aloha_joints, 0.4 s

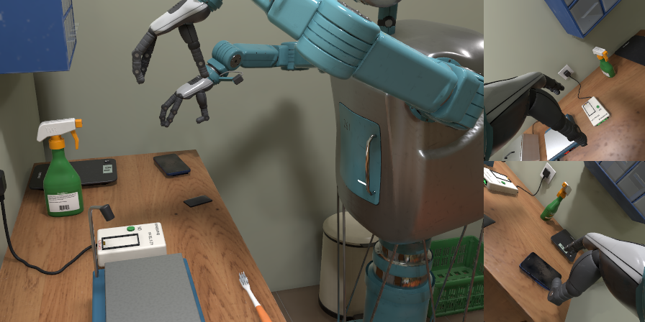R joints -4 79 18 127 63 -55 27, 486 -371 129, 16 3 -99, 97 19 16, 81, tips 17 12 109, 21 106 124, 4 109 126. L joints 126 19 -78 86 76 -96 65, 570 59 357, 0 0 -100, -100 0 0, 96, tips 15 12 123, 21 -106 124, 4 -106 125. Torso joints 210. Camera 686 1003 548, -24 -90 -36, -97 25 0
[2.191, 0.336, -1.362, 1.504, 1.333, -1.679, 1.131, 1.00, 0.015, 0.012, 0.123, 0.021, -0.106, 0.124, 0.004, -0.106, 0.125, -0.064, 1.379, 0.314, 2.214, 1.099, -0.959, 0.472, 0.84, 0.017, 0.012, 0.109, 0.021, 0.106, 0.124, 0.004, 0.109, 0.126, 0.210]

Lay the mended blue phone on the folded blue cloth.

[2.191, 0.336, -1.362, 1.505, 1.332, -1.679, 1.131, 1.00, 0.015, 0.012, 0.123, 0.021, -0.106, 0.124, 0.004, -0.106, 0.125, -0.064, 1.355, 0.353, 2.224, 1.119, -1.003, 0.449, 0.86, 0.017, 0.012, 0.109, 0.021, 0.108, 0.123, 0.004, 0.109, 0.125, 0.210]
